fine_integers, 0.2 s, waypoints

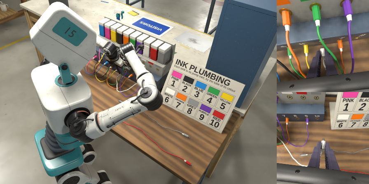R 461 -20 209, 36 8 -93, 22 -98 0, 13. L 482 256 62, 34 14 -93, 37 -93 0, 13. Base. Camera -88 -870 1071, 39 62 -69, 86 -51 3
46085,-1962,20942,-30228,-3392,-5841,1282,48152,25574,6186,-29641,-5656,-5656,1283,0,0,0

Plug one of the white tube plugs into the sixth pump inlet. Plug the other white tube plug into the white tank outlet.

46076,-1973,20952,-30228,-3394,-5836,0,48419,25248,5986,-29654,-5652,-5677,0,0,4,4
